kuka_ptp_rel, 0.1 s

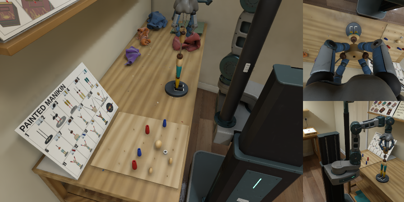R joints -69 5 -7 93 3 93 -85, 250 414 362, 0 0 -100, -83 55 0, 41, tips 0 -28 157, 30 0 157, 0 32 157, -30 0 158. Torso joints 594. Base. Camera -670 307 758, 70 20 -68, 28 -96 0

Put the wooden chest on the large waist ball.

PTP_REL {A1 0.09, A2 -0.12, A3 -0.01, A4 0.42, A5 0.36, A6 -0.41, A7 -0.34}
GRIP(25.9)
SET_ring({ring_x 0.9, ring_y 0.0, ring_z -0.8})
